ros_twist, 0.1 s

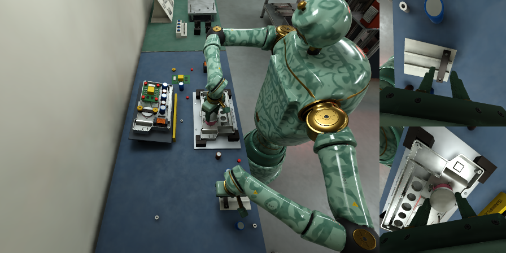R 402 27 103, 0 1 -100, 70 71 0, 54. L 362 395 56, 0 0 -100, 100 1 0, 35. Base. Camera 504 557 819, 1 -55 -84, -100 0 -1

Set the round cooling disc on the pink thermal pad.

right_twist: {linear: {x: 0.007, y: -0.006, z: -0.020}, angular: {x: 0.00, y: 0.00, z: 0.00}}
right_gripper: {position: 0.044}
left_twist: {linear: {x: 0.000, y: 0.000, z: 0.000}, angular: {x: 0.00, y: 0.00, z: 0.00}}
left_gripper: {position: 0.035}
cmd_vel: {linear: {x: 0.000, y: 0.000}, angular: {z: 0.00}}
